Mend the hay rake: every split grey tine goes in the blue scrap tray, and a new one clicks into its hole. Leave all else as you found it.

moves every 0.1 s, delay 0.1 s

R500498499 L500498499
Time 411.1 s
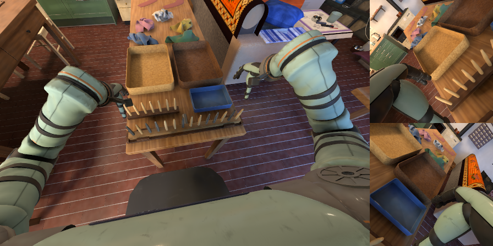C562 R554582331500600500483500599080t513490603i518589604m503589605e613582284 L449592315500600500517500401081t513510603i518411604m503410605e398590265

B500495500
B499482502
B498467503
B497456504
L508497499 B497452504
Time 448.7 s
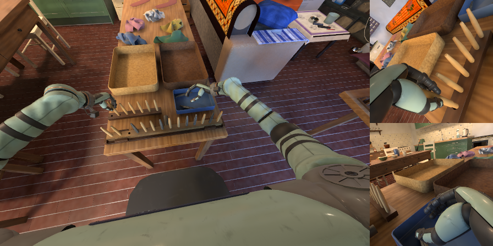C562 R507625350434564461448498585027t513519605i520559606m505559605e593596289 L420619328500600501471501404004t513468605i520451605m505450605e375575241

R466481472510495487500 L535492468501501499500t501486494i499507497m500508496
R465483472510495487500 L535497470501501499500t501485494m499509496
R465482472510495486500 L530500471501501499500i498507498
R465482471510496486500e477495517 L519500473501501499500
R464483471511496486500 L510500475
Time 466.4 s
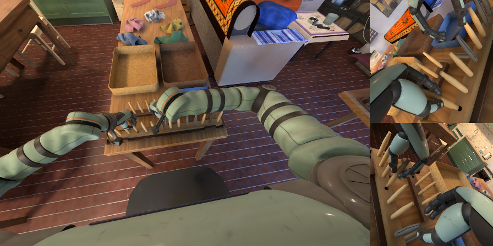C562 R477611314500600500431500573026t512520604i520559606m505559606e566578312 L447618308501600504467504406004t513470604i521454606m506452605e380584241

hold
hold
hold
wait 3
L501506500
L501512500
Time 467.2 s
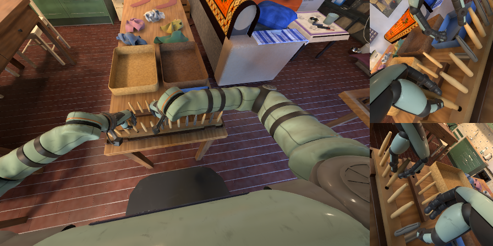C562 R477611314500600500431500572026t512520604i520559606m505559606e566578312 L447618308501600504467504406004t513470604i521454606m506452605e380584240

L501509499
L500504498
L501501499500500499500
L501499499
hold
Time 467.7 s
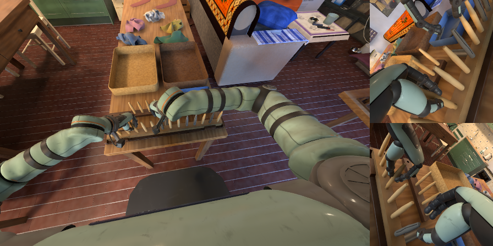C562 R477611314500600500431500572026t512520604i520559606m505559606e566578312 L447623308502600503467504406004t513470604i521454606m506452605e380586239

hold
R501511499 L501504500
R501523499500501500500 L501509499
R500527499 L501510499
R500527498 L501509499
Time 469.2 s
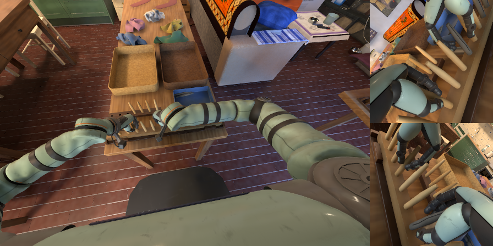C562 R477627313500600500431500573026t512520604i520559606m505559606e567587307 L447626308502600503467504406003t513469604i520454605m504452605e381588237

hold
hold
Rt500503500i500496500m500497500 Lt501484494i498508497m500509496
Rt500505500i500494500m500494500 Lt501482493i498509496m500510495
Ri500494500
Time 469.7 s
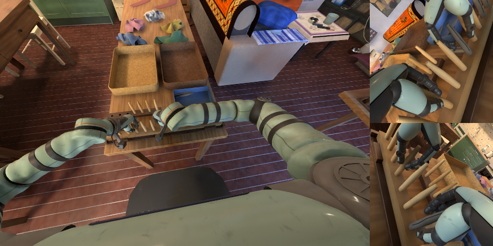C562 R477627313500600500431500573023t512521604i520557606m505557606e567586307 L447626308502600503467504406003t513469604i520454605m504452605e381588237

Rt500504500i500494499m500494499 Lt502482492i497509496
Rt500504500i500494499m500494499 Lm500511495
Rt500504500i500495500m500495500
Rt500504500i500501500m500496500
Rt500504500m500501500
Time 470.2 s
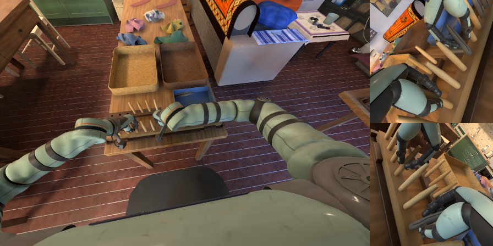C562 R477627313500600500432500573008t513528604i520550606m505549606e567586307 L447626308502600503467504406002t513468604i520455605m504452606e381588237

Rt500504500
Rt501500500i500499500m500499500
Rt501505498i499496499m500494498
Rt501509496i499494498m500492497
Rt501513495i499493498m500492496 L501498499
R500501499 L501502500
R500503499t501513496 L501505500t501483493m500512494
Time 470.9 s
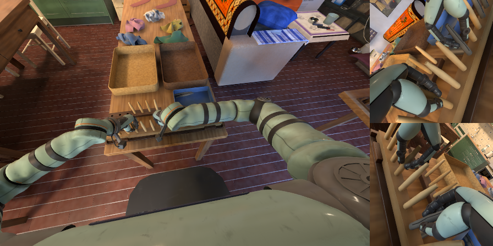C562 R477627313500600500431500573005t513531604i520549605m506548605e567587307 L447627308502600504467504406002t513469604i520455605m504452606e381588237

R500499499t501514495i499493498m499492497 L501503499t501484494i499507497m500510494
R501497499t502516493i498493497m499492496 Lt502481492m501511494
R500495500t502517493i498492497m499491496
R500492500t502518492m499491495 L500502500500500500500
R500490500
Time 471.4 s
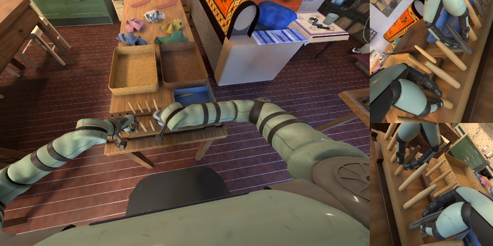C562 R477627314500600500431500573004t513531604i520549605m505547605e567587307 L447627308502600504467504406003t513469604i521456604m506452605e382588237

R501489499 L502502498
R500489499m500493497
R500488500t503517493i498489495
R499485500i498488495m501497499
R499485500
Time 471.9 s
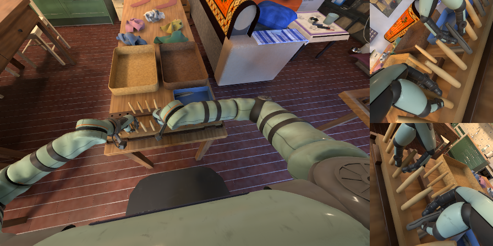C562 R477623314500600500431500573000t511533603i521550605m504540602e567585308 L447627308502600504467505406003t514469604i521455605m507452605e381588237

R500490499t504517493i497488496m500500501
R499494499
hold
Rt504517493i497486494m500499499
Rt503513495i498490496
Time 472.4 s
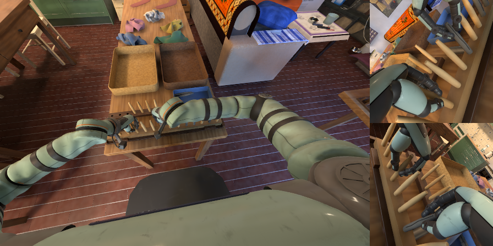C562 R477621313500600500432500573000t511534603i521548605m504540603e567584308 L447627308502600504467505406003t514469604i521455605m507452605e381588237

R500496500500499500500t501505499i499497499m500499500
R500498500t500499500i499502500m500501500
R500499499i500502500
R500502499t500499499i500503500m500503500
R500508500t500499499i500503500m500504501
R500513500t501495499i500506500m500510501
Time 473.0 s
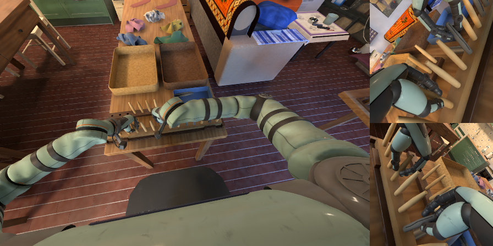C562 R477622314500600500431500572002t511531604i521551605m504541602e567585308 L447628308502600504467505406003t514470604i521455605m507452605e381589237

R500512499t501489500i499508500m500518502
R500507499t502488501i499506500m501519502
R501503500t501493501m501512501
Rt501498501m501502501
Rm500497500
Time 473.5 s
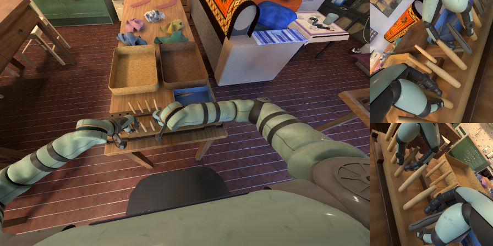C562 R477627314500600500431500572028t512519604i520559605m505561605e567587307 L447627308502600504467505406003t514470604i521455605m507452605e382589237

Li497506498
Rt500501500
hold
hold
R501498500
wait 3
Rt500505500i500495500m500496500 Li498508497m498512494
Lt501480492
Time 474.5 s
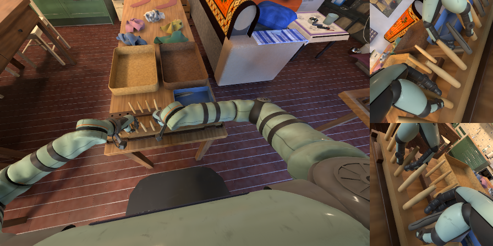C562 R477627314500600500431500572026t513520604i520559605m505559605e567587307 L447627308502600504467505406004t514470604i520454605m507452605e382589237

Rt500505500i500495500m500496500
Rt500504500i500495500m500495500
Rt500504500i500495500
Rt500504500i500495500m500495500
Rt500504500i500495500m500495500
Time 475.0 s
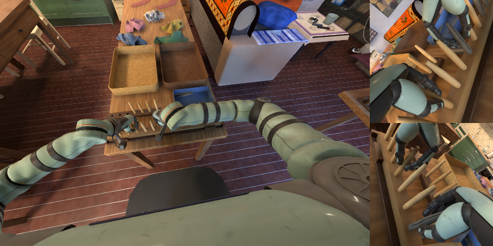C562 R477627314500600500431500572011t513527605i520550605m505551605e567587307 L447627308502600504467505406004t514470604i520454605m507452605e382589237

Rt499500500i500495500m500495500
R501500499t500499500i500499500m500495500
R501502499m500495500
Rt501507498i499496498m500498498
R501498499t501515495i498491497m500495496
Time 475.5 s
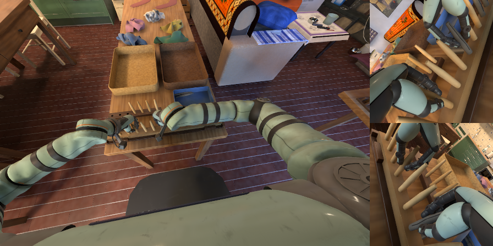C562 R477628314500600500431500572007t513527605i520548606m505545606e567587307 L447627308502600504467505406004t514470604i520454605m507452605e382589237

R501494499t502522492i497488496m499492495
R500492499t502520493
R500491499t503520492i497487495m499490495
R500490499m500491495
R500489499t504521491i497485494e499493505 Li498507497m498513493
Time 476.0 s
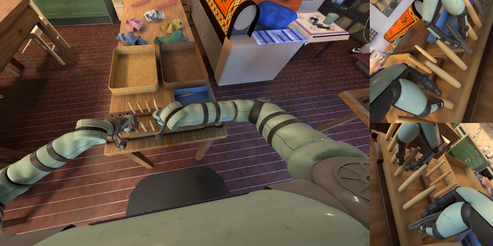C562 R477626313500600500431500572002t512531604i520548606m504543604e567586307 L447627308502600504467505406004t514470604i520454605m507452605e381588237

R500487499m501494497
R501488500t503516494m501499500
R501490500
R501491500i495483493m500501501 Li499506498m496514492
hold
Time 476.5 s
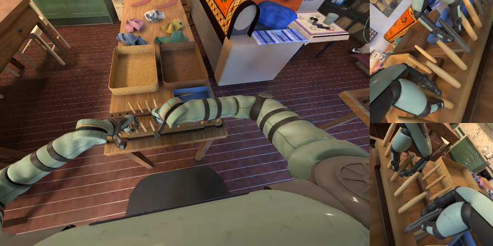C562 R477621314500600500431500572000t512533604i521549607m505540602e566583309 L447627308502600504467505406004t514470604i520455605m509452605e381588237

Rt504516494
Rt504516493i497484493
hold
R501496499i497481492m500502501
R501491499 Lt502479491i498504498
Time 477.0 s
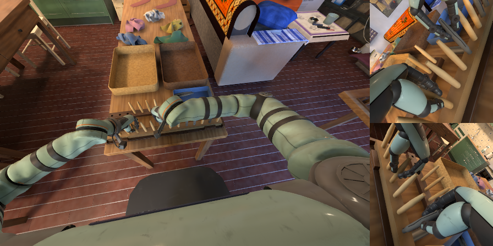C562 R477620314500600500431500572000t512534604i519551607m505539602e566583309 L447627308502600504467505406004t513470604i521455605m508452605e381588237

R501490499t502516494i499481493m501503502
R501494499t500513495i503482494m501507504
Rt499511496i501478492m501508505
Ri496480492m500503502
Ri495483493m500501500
